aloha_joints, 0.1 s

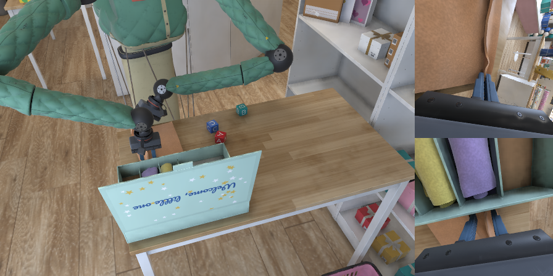R joints 75 50 -111 118 -116 69 84, 584 -219 32, -1 -4 -100, -15 -99 4, 32. L joints 57 22 -113 123 10 -45 125, 371 -203 25, 13 -71 -69, -11 -70 71, 3. Torso joints 836. Base. Camera 1492 -335 962, -67 28 -68, 42 91 -4
[0.993, 0.380, -1.971, 2.155, 0.183, -0.786, 2.185, 0.03, 1.311, 0.879, -1.940, 2.059, -2.025, 1.204, 1.464, 0.29, 0.836, 0.000, 0.000, 0.000]

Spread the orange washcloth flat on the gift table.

[0.992, 0.379, -1.971, 2.155, 0.183, -0.788, 2.185, 0.06, 1.314, 0.910, -1.931, 2.080, -2.024, 1.184, 1.449, 0.29, 0.836, 0.000, 0.000, -0.001]
